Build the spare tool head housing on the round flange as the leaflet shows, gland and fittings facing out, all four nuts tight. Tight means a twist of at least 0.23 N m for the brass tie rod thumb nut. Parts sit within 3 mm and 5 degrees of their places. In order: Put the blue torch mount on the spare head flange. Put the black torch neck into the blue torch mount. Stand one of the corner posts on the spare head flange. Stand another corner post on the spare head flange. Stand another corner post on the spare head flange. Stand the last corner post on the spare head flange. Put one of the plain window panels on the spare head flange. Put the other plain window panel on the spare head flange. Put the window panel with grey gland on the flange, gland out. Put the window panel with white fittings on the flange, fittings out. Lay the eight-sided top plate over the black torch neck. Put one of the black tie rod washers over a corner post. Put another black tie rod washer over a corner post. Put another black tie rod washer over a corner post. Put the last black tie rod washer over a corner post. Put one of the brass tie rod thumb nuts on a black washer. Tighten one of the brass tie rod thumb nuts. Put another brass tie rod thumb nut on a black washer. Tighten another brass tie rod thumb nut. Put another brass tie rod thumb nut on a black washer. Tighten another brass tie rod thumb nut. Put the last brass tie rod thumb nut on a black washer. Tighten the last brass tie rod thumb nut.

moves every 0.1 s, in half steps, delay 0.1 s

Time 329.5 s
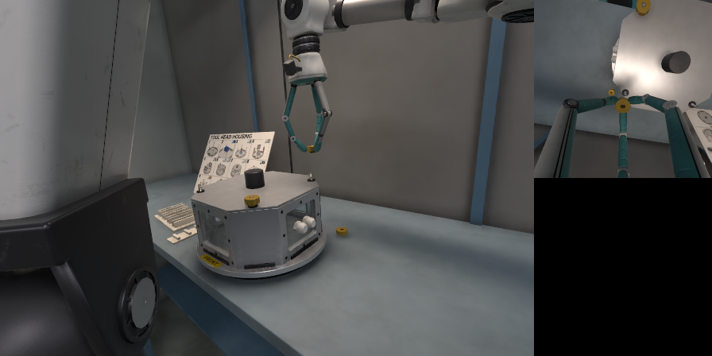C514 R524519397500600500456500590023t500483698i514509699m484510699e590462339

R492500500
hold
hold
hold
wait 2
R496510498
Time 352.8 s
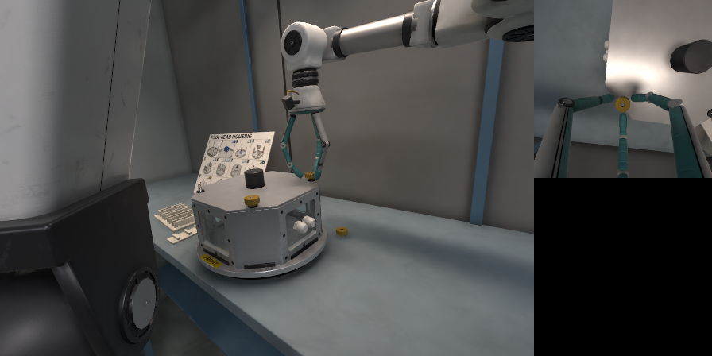C514 R523535398500600500455500589038t500474699i521512699m478513699e590468339

hold
R498498498
hold
Rt500502500i498499500m501499500
Rt500504500i496498500m503498500
R498498498500502500500
R498498498500504500500t500504500i496498500m503498500
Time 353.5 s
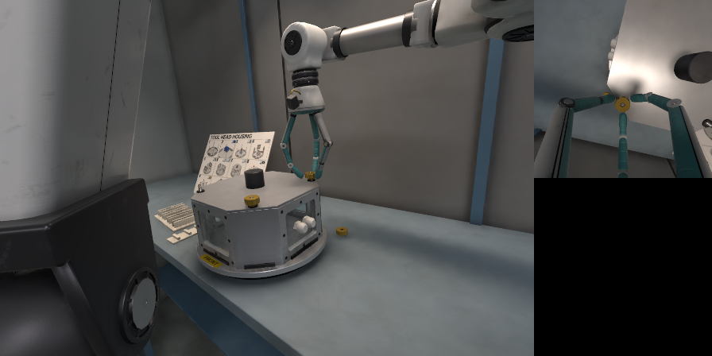C514 R523535398500600500449500586032t500477699i519511699m480512699e590468339

R498498498500508500500t500504500i496498500m503498500
R498498500500522500500t500504500m503498500
R498498500500540500500t500499500i501500500m503498500
R498498500500578500500t500504499i494497498m504497499e502494498
R498498498500614498500t500513496i483492494m514492495
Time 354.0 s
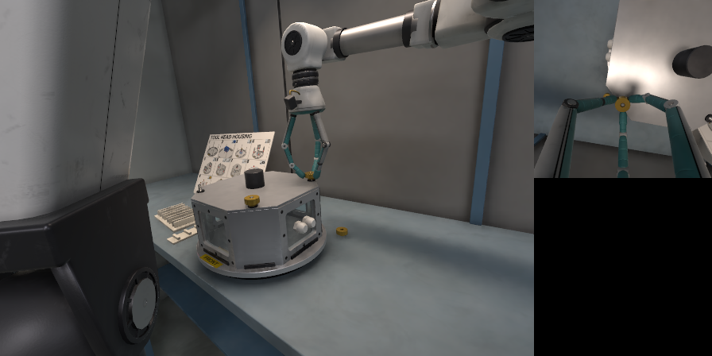C514 R523535398500600500457500590027t500479700i517509700m483510699e590468339

R498498498500642498500t500517494i478490492m517489493
R498498498500654500500
R500498498500660500500t500515495
R500498498500662500500t500515495i479489492m519489492
R500498498500662500500t500514496i480490493m518490493
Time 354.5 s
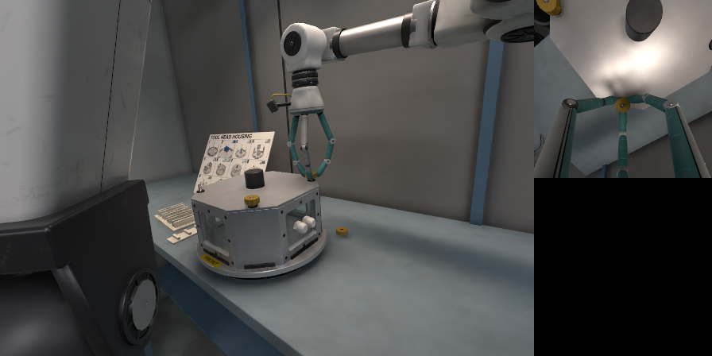C514 R523535398500600500541500591024t500481698i516508699m484509699e590468340

R500498498500662500500t500516495i477489491m520488492
R498498496500662500500t500519494i474488490m523487491
R498498496500662498500t500521493i472486488m525485489
R498498496500662498500
R498498496500662498500
